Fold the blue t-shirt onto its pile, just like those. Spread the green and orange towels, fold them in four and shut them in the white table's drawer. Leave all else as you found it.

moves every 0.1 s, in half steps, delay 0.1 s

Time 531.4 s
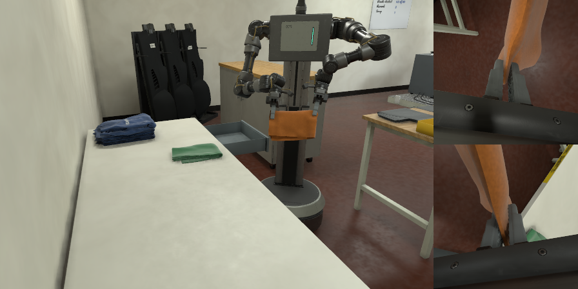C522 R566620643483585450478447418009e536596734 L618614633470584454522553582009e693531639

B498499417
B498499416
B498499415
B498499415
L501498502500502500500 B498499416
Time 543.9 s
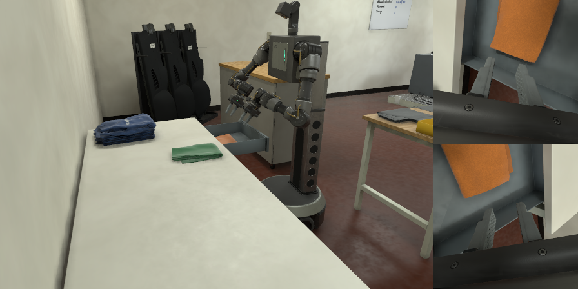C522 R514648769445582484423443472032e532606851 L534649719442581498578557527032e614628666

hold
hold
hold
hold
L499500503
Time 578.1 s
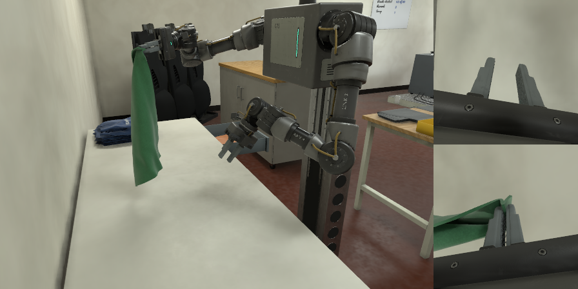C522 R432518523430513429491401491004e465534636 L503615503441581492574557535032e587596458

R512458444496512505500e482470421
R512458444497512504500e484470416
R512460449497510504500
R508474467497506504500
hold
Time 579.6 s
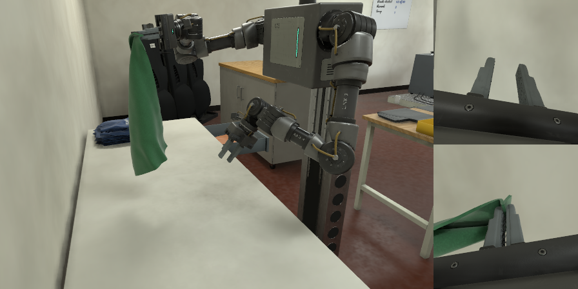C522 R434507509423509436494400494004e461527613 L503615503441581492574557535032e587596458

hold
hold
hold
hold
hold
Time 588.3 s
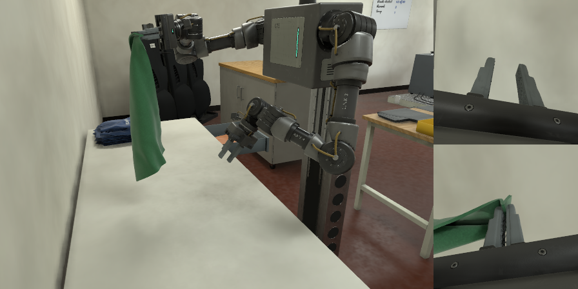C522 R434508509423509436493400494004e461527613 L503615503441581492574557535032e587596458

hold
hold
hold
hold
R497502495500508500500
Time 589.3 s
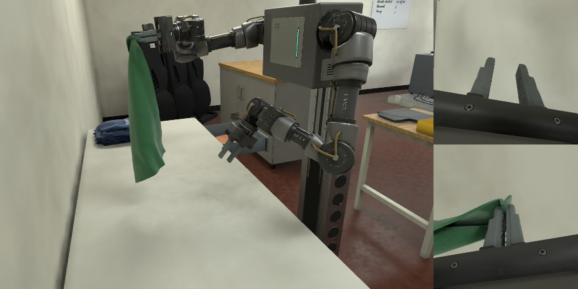C522 R432509505416509447493400496004e461525606 L503615503441581492574557535032e587596458

R494506488500518500500
R493508486500518500500
R493506486499518503500
R495506485500518500500
R495506485500518500500
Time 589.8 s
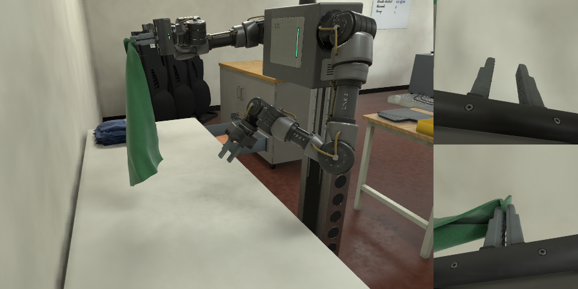C522 R430511502409509460492400496004e462522596 L503615503441581492574557535032e587596458

R492508484500518500500
R492504484498520501500
R495506485498518501500
R496508484500518500500
R495508485500516500500
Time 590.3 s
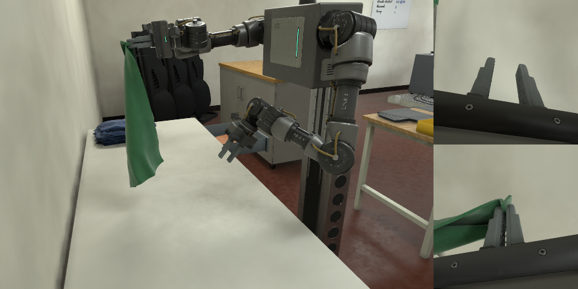C522 R428513497403509477492400498004e464519584 L503615503441581492574557535032e587596458

R495520491500510500500
R496532497
R497538499
R498536501
R499536498
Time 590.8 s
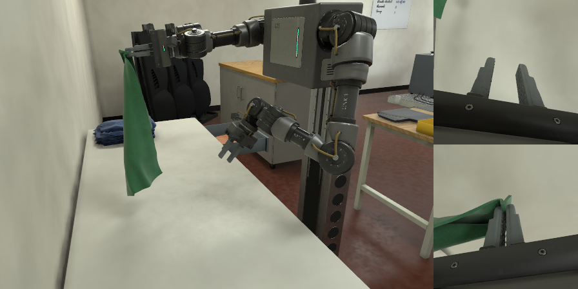C522 R427520495402509483491400498004e466519579 L503615503441581492574557535032e587596458

R500536496
R502536495
R500536496
R498538496
R499534498
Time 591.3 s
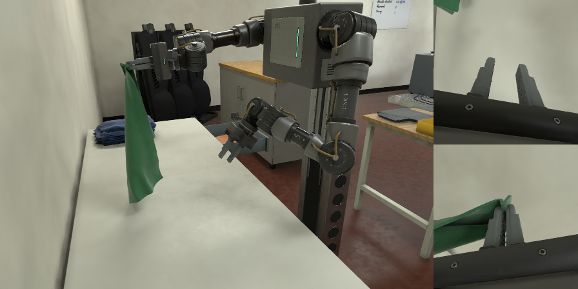C522 R427530494402509483491400498004e466520579 L503615503441581492574557535032e587596458

R500522500
hold
hold
hold
hold
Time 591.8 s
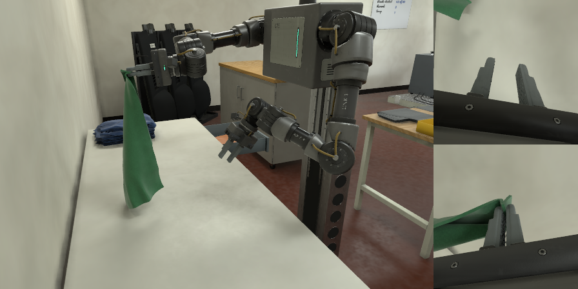C522 R427534494402509483491400498004e467521578 L503615503441581492574557535032e587596458

hold
hold
hold
hold
hold
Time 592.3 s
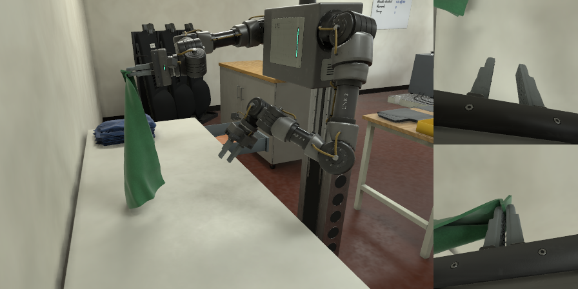C522 R427534494402509483491400498004e467521578 L503615503441581492574557535032e587596458

hold
hold
hold
hold
hold
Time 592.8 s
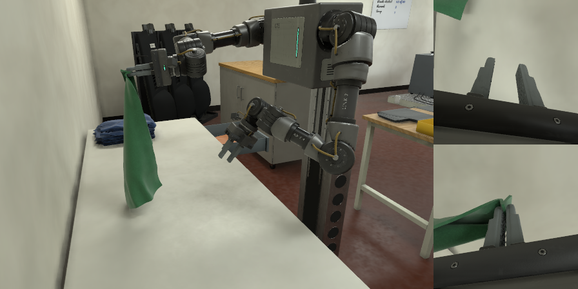C522 R427534494402509483491400498004e467521578 L503615503441581492574557535032e587596458

hold
hold
hold
hold
hold
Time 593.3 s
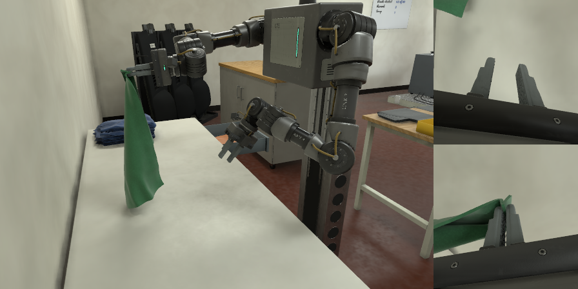C522 R427534494402509483491400498004e467521578 L503615503441581492574557535032e587596458

hold
hold
hold
hold
hold
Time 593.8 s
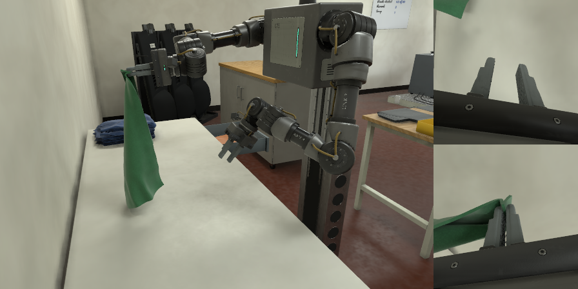C522 R427534494402509483491400498004e467521578 L503615503441581492574557535032e587596458

hold
hold
hold
hold
hold
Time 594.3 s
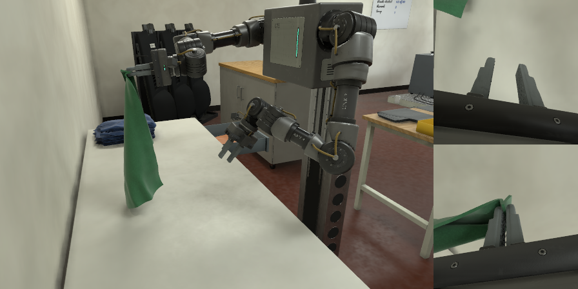C522 R427534494402509483491400498004e467521578 L503615503441581492574557535032e587596458

hold
hold
hold
hold
hold
hold
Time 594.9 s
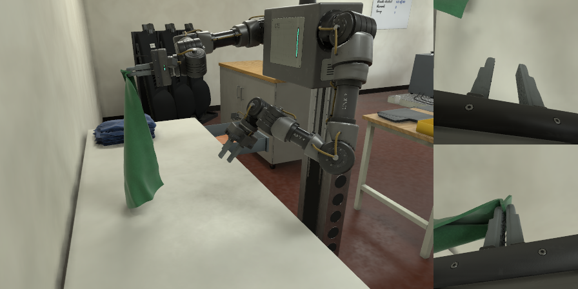C522 R427534494402509483491400498004e467521578 L503615503441581492574557535032e587596458

hold
hold
hold
hold
hold
hold
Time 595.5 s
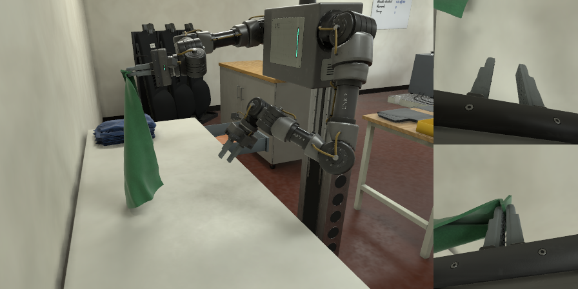C522 R427534494402509483491400498004e467521578 L503615503441581492574557535032e587596458

hold
hold
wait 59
L499502503502498499500
L495506512506496499500
L488514524515490499500e491500505
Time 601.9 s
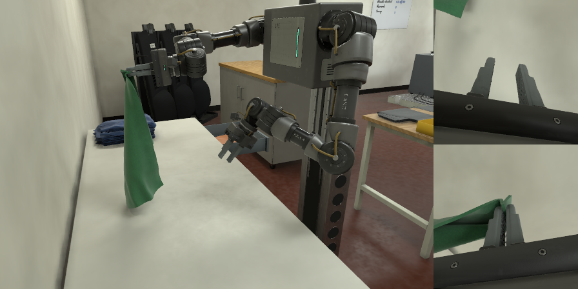C522 R427534494402509483491400498004e467521578 L502616504442581492574557536032e587596459

L478524536524484499500e484500504
L470532547533478499500e480500510
L462538553538472501500e477500516
L454540555541466501500e473500518
L446542552543460505500e471502522
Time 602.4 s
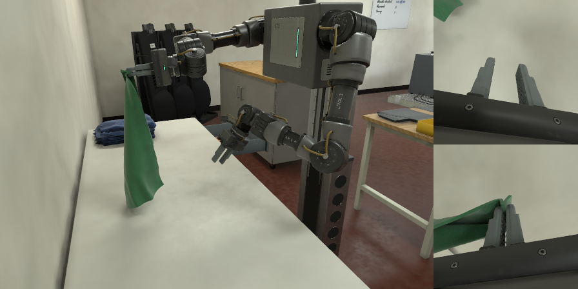C522 R427534494402509483491400498004e467521578 L495623515443582503565543563032e582596461

L440544544545454509500e467500524
L437542530540450513500e464498523
L433540514538448517500e463496524
L436532497531448522500e464494523
L437522483525450528500e464494523
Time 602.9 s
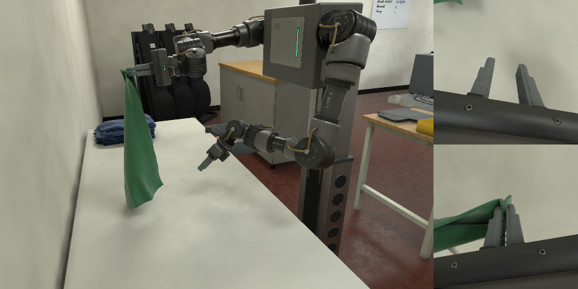C522 R427534494402509483491400498004e467521578 L478635522432574504526518595032e573596468

L443510468519454533500e466494522
L450498460515458535500e470494520
L459488458511464535500e474494520
L467482461506472533500e476494519
L477480464504478529500e480494514
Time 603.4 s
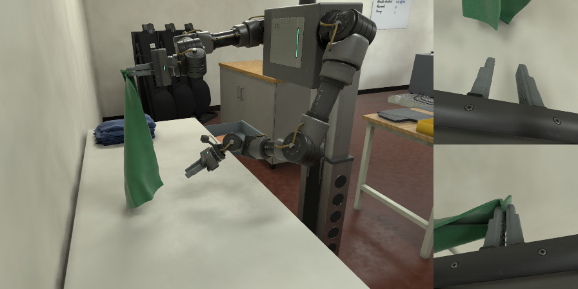C522 R427534494402509483491400498004e467521578 L465635514416552486486504599032e565594473

L484480472503484523500e486496512
L490486480501488515500e491498509
L497494490
hold
hold
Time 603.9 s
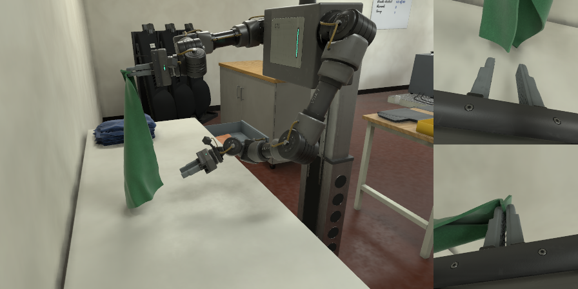C522 R427534494402509483491400498004e467521578 L462632508411539477475500597032e562593476

hold
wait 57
L482508496500500500505
L464516491500500500510
L455518491
L458518492500500500512
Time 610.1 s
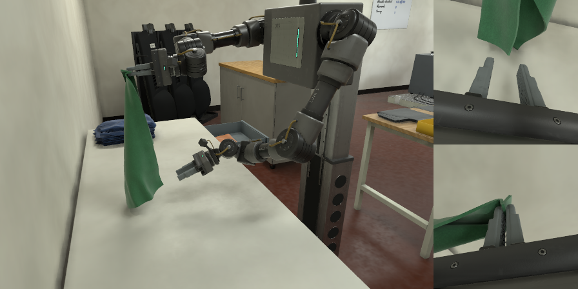C522 R427534494402509483491400498004e467521578 L457634507411539477475500597041e560593477

L458516492
L460516491
L464514491
L470512493
L471512492
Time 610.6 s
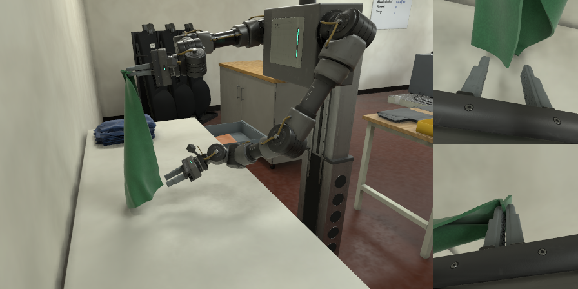C522 R427534494402509483491400498004e467521578 L446639505411539476475500597046e554590482

L472512494
L474512493
L477510494
L485506497
hold
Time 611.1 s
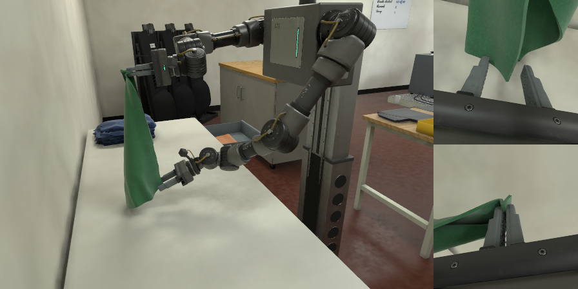C522 R427534494402509483491400498004e467521578 L439642503411539477475500597046e549588487

hold
R502498499
hold
hold
hold
hold
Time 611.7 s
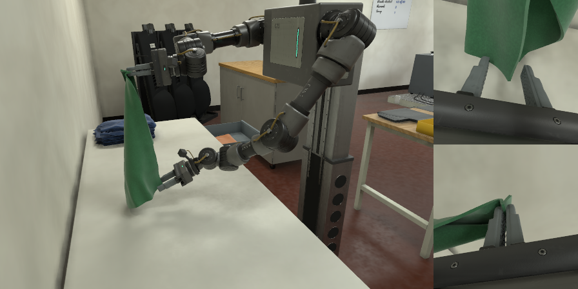C522 R427534494402509483491400498004e467521578 L439642503411539477475500597046e549588487

hold
hold
hold
hold
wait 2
L502498499500500500490
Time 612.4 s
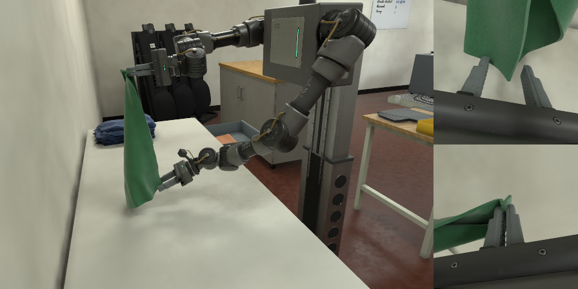C522 R427534494402509483491400498004e467521578 L439642503411539477475500597046e549588487

L501498497500500500481
hold
L499500498500500500485
L499500498e496496493
L501500497500500500491
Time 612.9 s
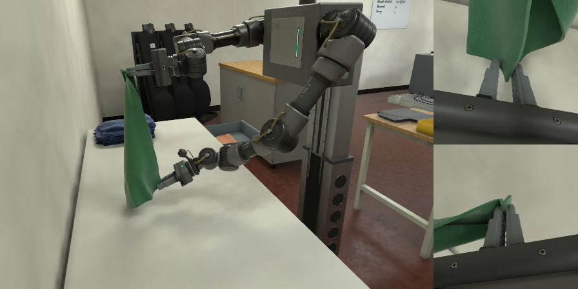C522 R427534494402509483491400498004e467521578 L439642503411539477475500597019e549588487

L501500497
L501500497500500500495
L500500496500500500495
hold
hold
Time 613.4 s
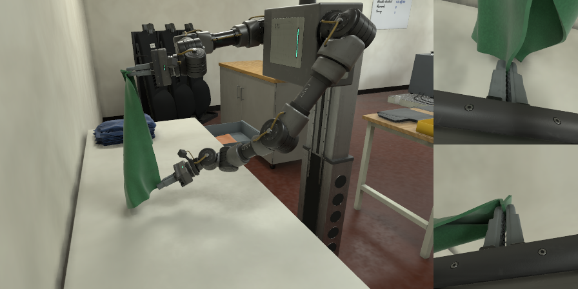C522 R427534494402509483491400498004e467521578 L439642502411539477475500597003e548587486

hold
L500498500500500500490
hold
hold
hold
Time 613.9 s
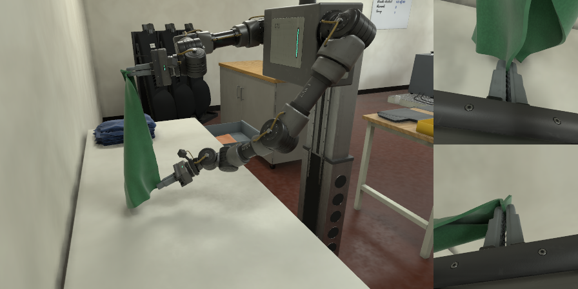C522 R427534494402509483491400498004e467521578 L439642502411539477475500597003e548587485

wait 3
R498500519499496498500 L507492483492506497500
R495502539500490496500 L513486464482510496500
R493504548502486495500 L517482453479512495500
R494504550502484495500 L516482456479512495500
R493502548502484495500 L516484456478512493500
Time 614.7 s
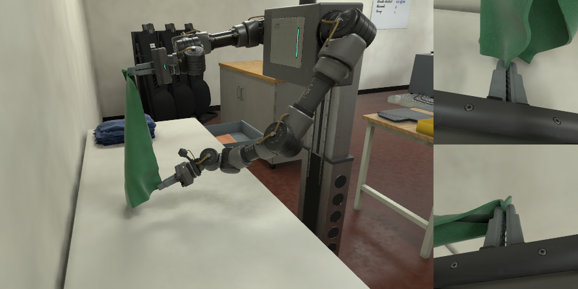C522 R426534500403512477489401497004e464522588 L441639496411540478480510598003e551587476

R492502547500486496500 L517484453478512493500
R491504545500486496500 L515482454479514495500e508480433
R492506542502486495500 L514478457479514495500e505478435
R493506539504486494500 L513478460479512495500
R493508539503486492500 L512478462479512495500
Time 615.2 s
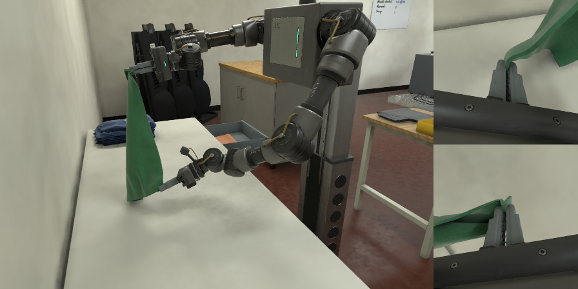C522 R424535512408516465485401494004e460521607 L445634484411541481493529595003e554584459

R491508540501486493500e498484566 L512478462478512493500
R491510540502484495500e501466567 L512476462478512493500
R492512538503484496500e501458564 L511472465479514495500
R493518535504486494500e504474561 L510470468478514496500
R492520533504486494500e506480560 L509464469478514496500
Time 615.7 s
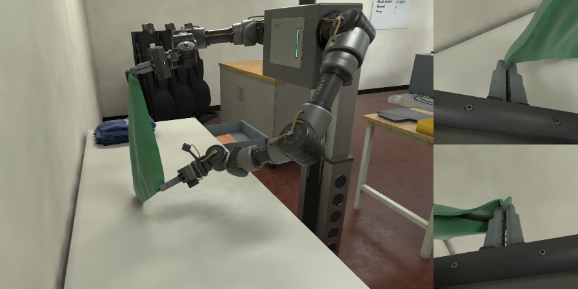C522 R422538523414522453481402489004e460515624 L449628474411542482505547588003e556578444

R493522535504484494500e510482560 L509464469479512495500
R496524536504484495500e510492560 L509466469479512495500
R495520534504486495500 L509466469479514495500
R497520533504486494500 L508464467479514495500
R497522533504484494500 L509466469479514495500
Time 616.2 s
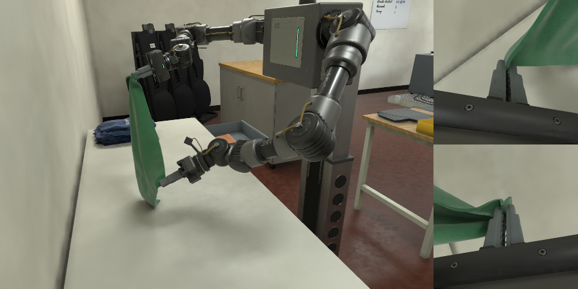C522 R420544532422527443478404484004e462512639 L451619466411543485517562576003e558569433

R499526530504484495500 L508462471478514496500
R498530528504486495500 L506458477478512496500
R497532524504486495500 L505456479479512495500e502458465
R497532524504486495500 L505454479480514497500e504456464
R498532523504484495500 L506454481479514497500e505456466
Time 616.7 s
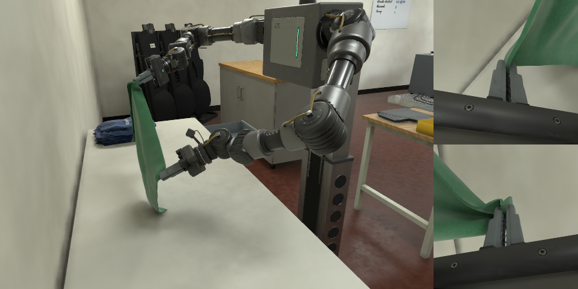C522 R419551539432533435476406477004e466514650 L453609459411544487528575560003e560559423

R500532522504484495500 L506456481478514496500e507460470
R498532523504486495500 L508456480479514495500e508460471
R500532522506486495500 L508454480479514495500e511458472
R502532517507486496500 L506452486480514497500e506458477
R505534513505484497500 L503452487479514497500
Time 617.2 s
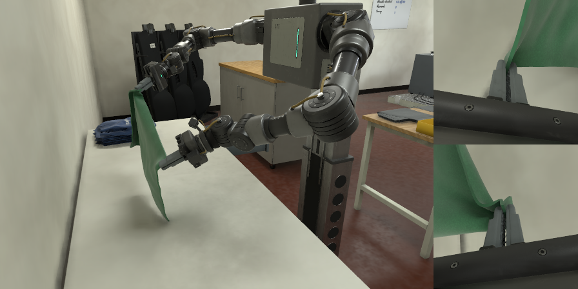C522 R419559545442538428476408470004e469516657 L455597454412545489538583541003e562548415

R505536511505484497500 L503452492479514497500
R503536510505486497500 L501450493479514497500
R505536509507486496500 L501450493479512495500
R505536509507486496500 L503450492479512495500
R505534509507486496500 L504450491479514497500
